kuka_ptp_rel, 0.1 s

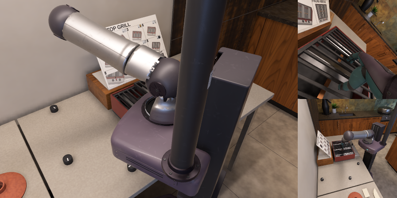R joints -1 75 -54 121 101 15 -11, 238 -349 150, -4 2 -100, -37 -93 0, 79, tips 15 0 125, 24 94 126, 6 94 126, -10 43 56, -22 42 51. Torso joints 870. Base. Camera -151 461 833, 39 -67 -64, -86 -51 1

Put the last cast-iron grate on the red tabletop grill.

PTP_REL {A1 0.33, A2 -0.17, A3 0.03, A4 -0.13, A5 -0.09, A6 -0.11, A7 -0.22}
GRIP(64.4)
